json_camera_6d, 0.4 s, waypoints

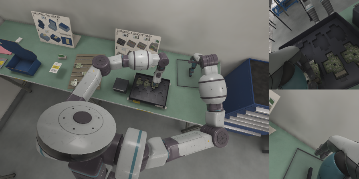R 457 -187 1034, 1 41 91, 25 -89 39, 119, tips 21 -14 152, 30 130 154, 6 130 155. L 189 -85 1167, 9 11 99, 15 -98 10, 0, tips 24 -43 133, 28 -71 135, 9 -55 81. Base. Camera 1112, -1 -41 -91
{"right": {"position": [0.457, -0.187, 1.034], "rotation": [-0.968, -0.224, 0.113, 0.251, -0.886, 0.391], "gripper": 0.119, "thumb": [0.021, -0.014, 0.152], "index": [0.030, 0.130, 0.154], "middle": [0.006, 0.130, 0.155]}, "left": {"position": [0.189, -0.085, 1.167], "rotation": [-0.985, -0.136, 0.105, 0.146, -0.984, 0.099], "gripper": 0.000, "thumb": [0.024, -0.043, 0.133], "index": [0.028, -0.071, 0.135], "middle": [0.009, -0.055, 0.081]}, "base": [0.000, 0.000, 0.000]}

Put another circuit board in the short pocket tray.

{"right": {"position": [0.457, -0.187, 1.034], "rotation": [-0.968, -0.224, 0.113, 0.251, -0.886, 0.390], "gripper": 0.119, "thumb": [0.021, -0.014, 0.152], "index": [0.030, 0.130, 0.154], "middle": [0.006, 0.130, 0.155]}, "left": {"position": [0.190, -0.079, 1.183], "rotation": [-0.985, -0.135, 0.106, 0.145, -0.985, 0.096], "gripper": 0.000, "thumb": [0.025, -0.047, 0.131], "index": [0.028, -0.067, 0.133], "middle": [0.009, -0.055, 0.081]}, "base": [0.000, 0.000, 0.000]}
